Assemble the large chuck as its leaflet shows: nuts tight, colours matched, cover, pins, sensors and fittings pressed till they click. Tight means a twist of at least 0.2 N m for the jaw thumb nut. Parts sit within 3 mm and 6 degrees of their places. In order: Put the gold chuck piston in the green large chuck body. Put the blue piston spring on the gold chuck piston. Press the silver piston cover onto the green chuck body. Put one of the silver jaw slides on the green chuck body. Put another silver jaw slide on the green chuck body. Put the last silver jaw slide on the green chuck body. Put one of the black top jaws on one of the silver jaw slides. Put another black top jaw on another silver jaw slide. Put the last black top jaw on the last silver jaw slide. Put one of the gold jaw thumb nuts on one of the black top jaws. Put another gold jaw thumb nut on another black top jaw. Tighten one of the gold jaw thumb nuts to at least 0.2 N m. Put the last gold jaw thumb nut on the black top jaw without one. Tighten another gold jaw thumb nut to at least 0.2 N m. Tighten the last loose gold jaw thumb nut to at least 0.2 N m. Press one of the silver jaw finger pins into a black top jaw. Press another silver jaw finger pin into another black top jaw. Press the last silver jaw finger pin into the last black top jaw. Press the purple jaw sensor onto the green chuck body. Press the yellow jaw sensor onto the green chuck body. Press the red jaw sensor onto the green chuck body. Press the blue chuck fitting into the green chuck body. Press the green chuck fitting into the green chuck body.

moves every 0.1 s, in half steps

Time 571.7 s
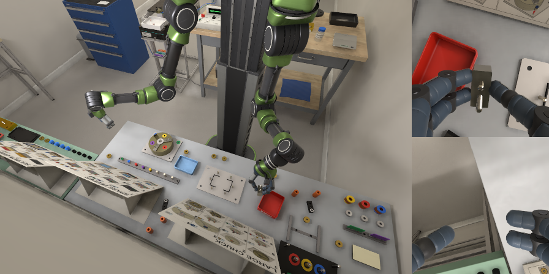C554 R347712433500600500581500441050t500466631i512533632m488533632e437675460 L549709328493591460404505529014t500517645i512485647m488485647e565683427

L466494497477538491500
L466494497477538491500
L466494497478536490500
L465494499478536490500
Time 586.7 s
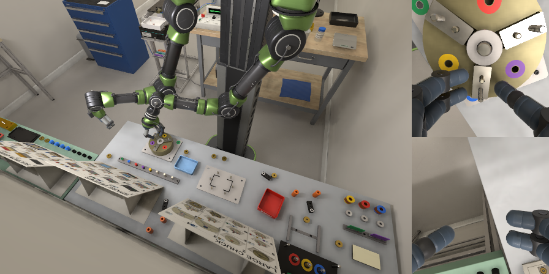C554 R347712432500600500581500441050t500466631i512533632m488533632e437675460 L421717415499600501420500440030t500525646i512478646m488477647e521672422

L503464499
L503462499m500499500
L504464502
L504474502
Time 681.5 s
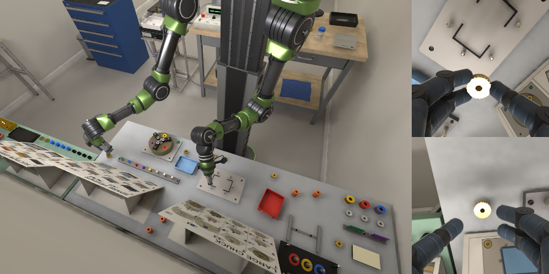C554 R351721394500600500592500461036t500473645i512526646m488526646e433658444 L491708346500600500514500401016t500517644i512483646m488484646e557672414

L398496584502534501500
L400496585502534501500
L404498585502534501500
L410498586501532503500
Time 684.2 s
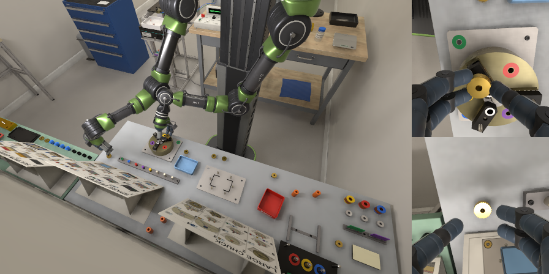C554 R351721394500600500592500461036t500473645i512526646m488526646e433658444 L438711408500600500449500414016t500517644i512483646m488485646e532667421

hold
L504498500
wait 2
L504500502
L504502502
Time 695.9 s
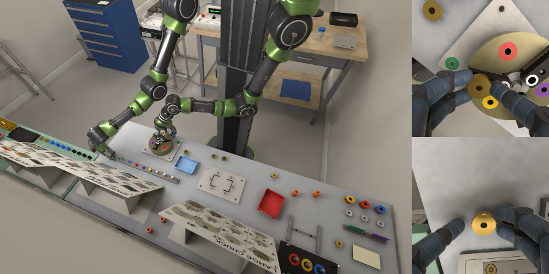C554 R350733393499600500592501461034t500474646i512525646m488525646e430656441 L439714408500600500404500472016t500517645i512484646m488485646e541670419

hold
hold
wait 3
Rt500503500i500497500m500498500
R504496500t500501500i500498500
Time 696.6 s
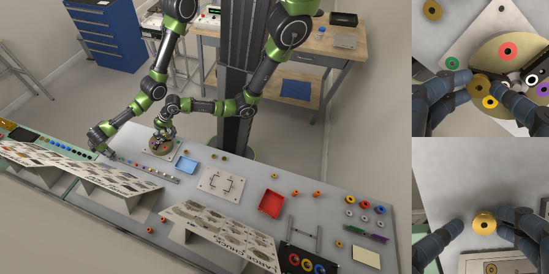C554 R350733393500600500592500461034t500474645i512525646m488525646e430656441 L438714408500600500404500472016t500517645i512483646m488485646e541670419

Rt500501500
Rt500505499i500496499m500495499
R504498502t500499500i500500501m500500501
Rt500503499i500497499m500497499
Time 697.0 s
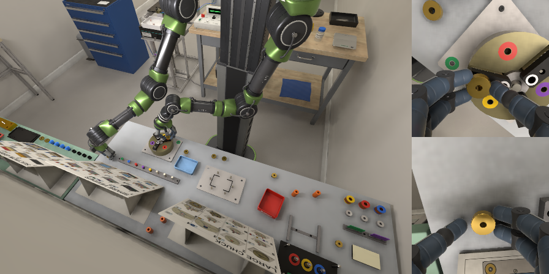C554 R351733393500600500592500461028t500476645i512522646m488522646e430656441 L438714408500600500404500472016t500517645i512483646m488485646e541670419

Rt500500501i500500501m500500501
Rt500502500i500498499m500498499
Rt500500501i500499500m500499500
Rt500504500i500495500m500496500
Rt500504501i500496501
Rt500504500i500496500m500496500
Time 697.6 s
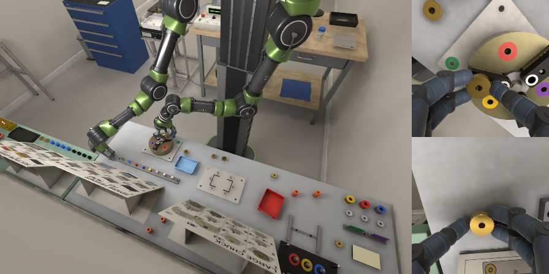C554 R351733393500600500592500461020t500480645i512518647m488518646e430656441 L438714408500600500404500472016t500517645i512483646m488485646e541670419

Rt500504500i500495500m500496500
Rt500502500i500498500m500499500
Rt500505498i500496499m500497499
Rt500509496i500493497m500494497
Rt500511496i500492497m500492497
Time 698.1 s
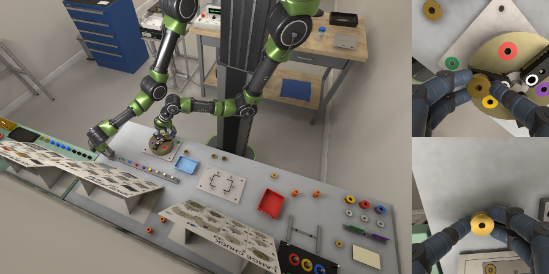C554 R351733393500600500592500461017t500483645i512516647m488517646e430656441 L438714408500600500404500472016t500517645i512483646m488485646e541670419

Ri500491496m500492497
Ri500491497
hold
hold
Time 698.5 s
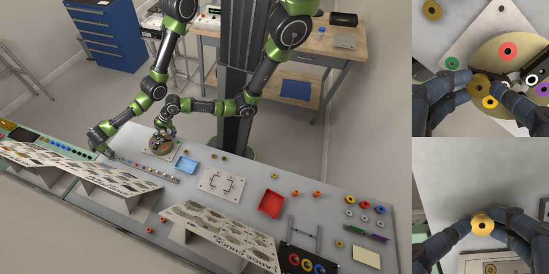C554 R351733393500600500592500461017t500483645i512516647m488517646e430656441 L438714408500600500404500472016t500517645i512483646m488485646e541670419

Li500508497
hold
R504496500
R505496498
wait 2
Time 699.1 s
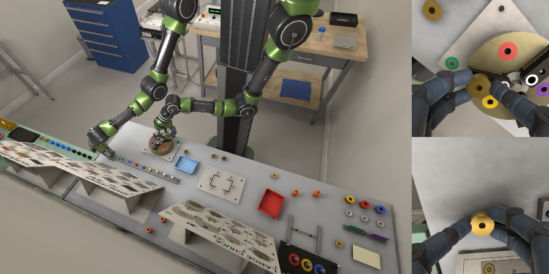C554 R351733392500600500592500461017t500483645i512516647m488517646e431656441 L438714408500600500404500472016t500517645i512483646m488485646e541670419

hold
R504490502 Lt500493498i500506498m500506499
R504480502 Lt500497499i500503499m500502499
R505470504 Lt500501500i500499500m500499500
R505464509 Lt500502500i500498500m500498500
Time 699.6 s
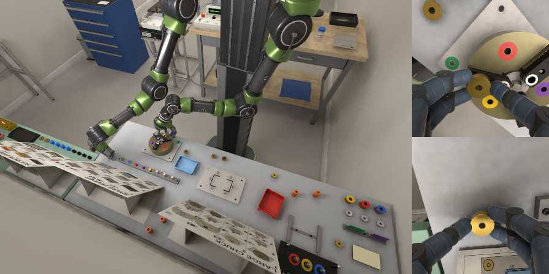C554 R351731393500600500592500461017t500483645i512516647m488517646e431657442 L438714408500600500404500472018t500518645i512483646m488484646e541670419

R506460512 Lt500503500i500497500m500497500
R507458519 L503500499501498498500t500504500i500496500m500496500
R513464548500504500500 L504500500500484500500t500505500i500495500m500494500
R517472581500510500500 L504498500502468501500
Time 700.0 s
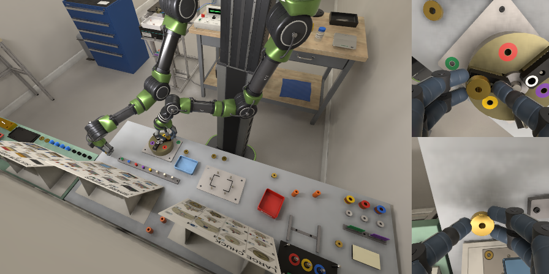C554 R352724396500600500592500460017t500483645i512516647m488517646e434659445 L438714408501600500405501470027t500523645i512478646m488479646e541670419

R523476606500514500500 L504498502500456500500
R525478619500514500500 L504498502500450500500
R531484617500514500500 L502498501500450500500
R533492611500514500500 L502498501500450500500
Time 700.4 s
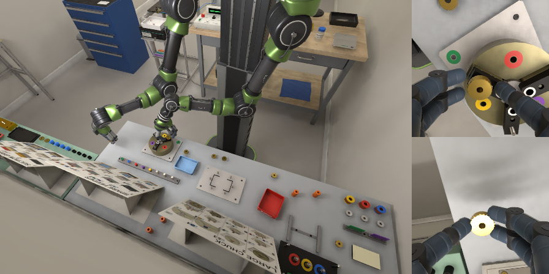C554 R355721414499600499589500453017t500483645i512516647m488517646e442666456 L439714408500600501416501446031t500525645i512476646m488476647e539669419

R537496608503516499500 L503498499500450500500
R537498608503516499500 L503498499500450500500
R540498608503516499500 L503498499498450499500
R538498602500516500500 L502498501498450499500
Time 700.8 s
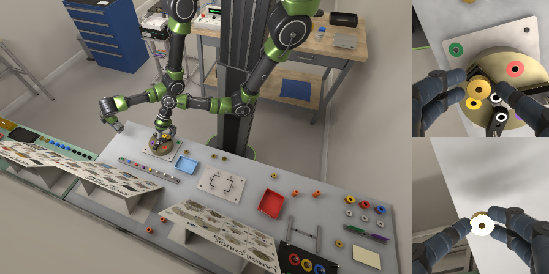C554 R361721432500600500584500446017t500483645i512516647m488517646e451670465 L439714408500600501435501424031t500525645i512476646m488476647e536668420

R527498573 L504498502498448499500
R516498541 L504498500500448500500
L503498499499450502500
L503500499500450500500
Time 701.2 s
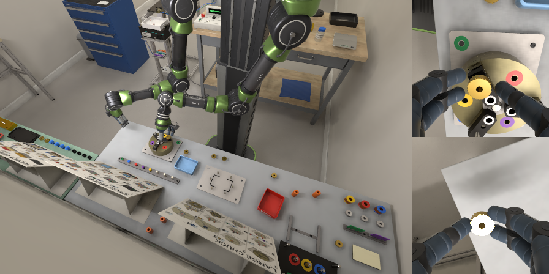C554 R364721441500600499581500442017t500483645i512516647m488517646e456671469 L439714408500600501460501409031t500525645i512476646m488476647e532667421

L502500501500450500500
L502498501500450500500
L504498502498450499500
L504498502498450499500
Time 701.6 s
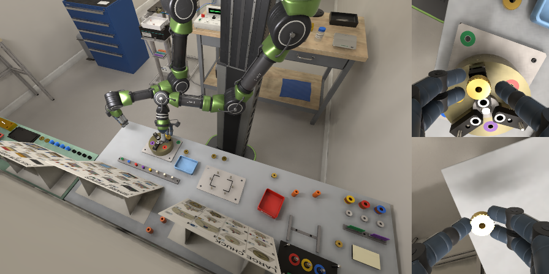C554 R364721441500600500581500442017t500483645i512516647m488517646e456671469 L439714408500600501487501401031t500525645i512476646m488476647e527665422

L504498502500450500500
L504498500500450500500
L503498499500450500500
L503498499500452500500
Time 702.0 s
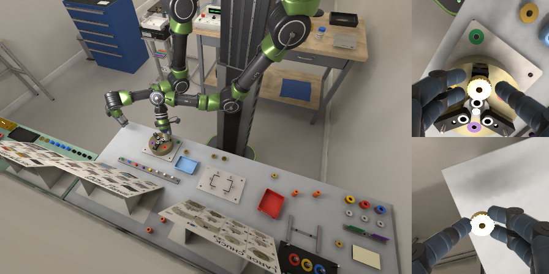C554 R364721441500600500581500442017t500483645i512516647m488517646e456671469 L439714408500600500516500401031t500525645i512476646m488476647e523663422

L502498501500466500500
hold
hold
hold
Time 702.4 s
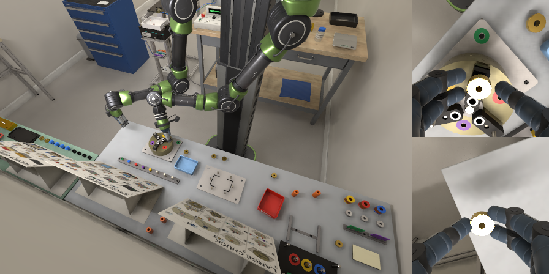C554 R364721441500600500581500442017t500483645i512516647m488517646e456671469 L439714408500600500531500405031t500525645i512476646m488476647e520661422

hold
Lt500496500i500504500m500505500
hold
Lt500496500i500504500m500505500
Lt500496500i500504500m500505500
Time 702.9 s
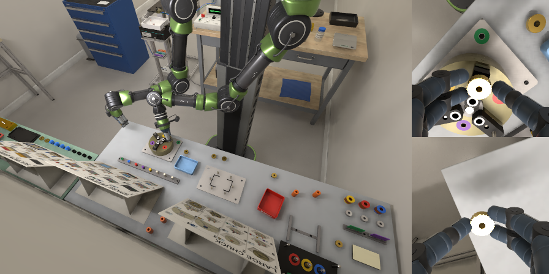C554 R364721441500600500581500442017t500483645i512516647m488517646e456671469 L439714408500600500531500405024t500521645i512480646m488480647e520661422

Lt500496500i500504500m500505500
Lt500496500i500504500m500505500
Lt500501500i500504500m500500499
Lt500499500i500500501m500502499
Lt500493498i500503499m500506498
Lt500487495i500507497m500510497
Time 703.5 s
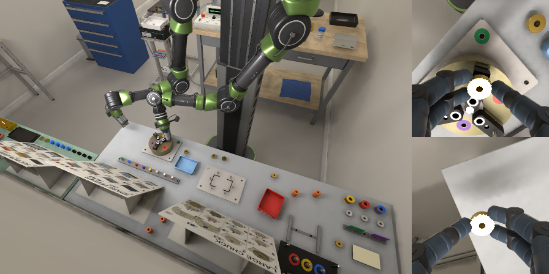C554 R364721441500600500581500442017t500483645i512516647m488517646e456671469 L439714408500600500531500405019t500519646i512483647m488483647e520661422

Lt500489496m500509497
Lt500489496i500508497m500510497
hold
hold
L504498502500508500500
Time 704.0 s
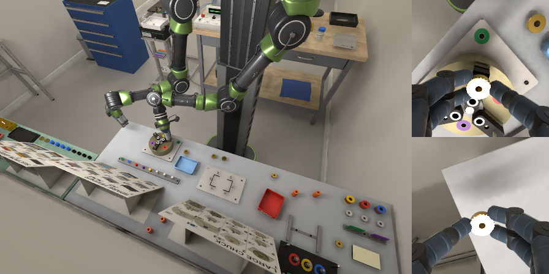C554 R364721441500600500581500442017t500483645i512516647m488517646e456671469 L439714408500600500531500405016t500517645i512484646m488484647e520661422

L504498500500522500500
L503500499500536500500
L503500499500546500500i500509497
L502502501500550500500t500488495i500510496m500511496
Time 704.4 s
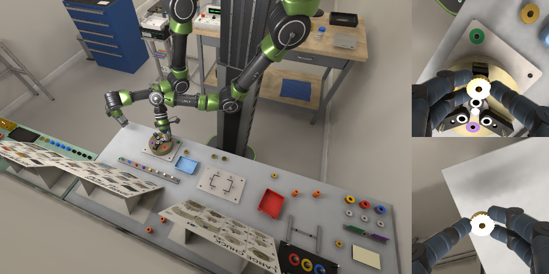C554 R364721441500600500581500442017t500483645i512516647m488517646e456671469 L439714408500600501511501401016t500517645i512484646m488484647e523663422

L504502502500550500500t500487495m500512496
L504502502500550500500t500486495i500511496
L502500501499550502500
L502500501499550502500
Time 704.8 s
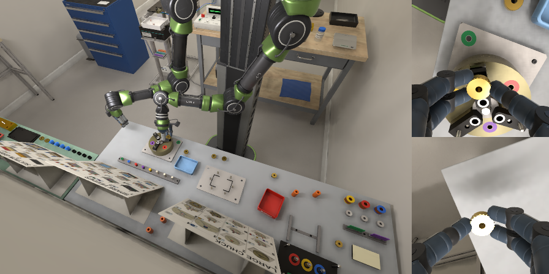C554 R364721441500600500581500442017t500483645i512516647m488517646e456671469 L439714408500600501482501402016t500517645i512484646m488484646e527665422

L504500500499548502500
L502500501500548500500
L502500501500550500500
L502500501500550500500
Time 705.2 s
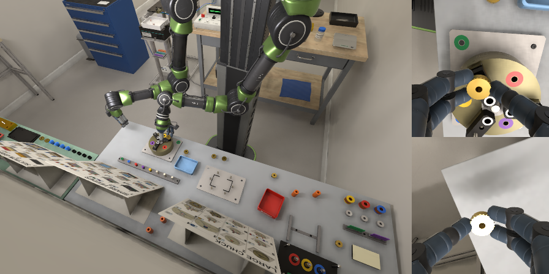C554 R364721441500600500581500442017t500483645i512516647m488517646e456671469 L438714408501600500455501411016t500517645i512484646m488484646e532667421

L502500501499550502500
L504500502499550502500
L502500501500550500500
L502500501500548500500
